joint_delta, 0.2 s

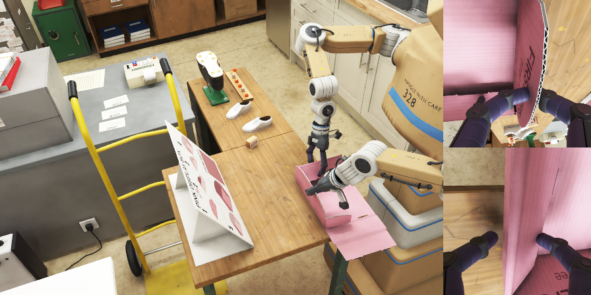R joints 102 21 -115 108 -52 -7 87, 402 -105 39, 18 24 -95, 1 97 24, 45, tips 0 -31 146, 0 31 147. L joints 95 17 -100 82 -50 10 -20, 472 27 89, 11 -51 -86, 99 4 10, 0, tips 0 21 144, 0 8 139. Torso joints 457. Base. Camera 930 716 1026, -17 -73 -67, -94 31 -10

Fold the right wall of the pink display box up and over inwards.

R508431494463447515534496t500505500i500499500 L494495496493500503498500t500477490i500523483 B500500500
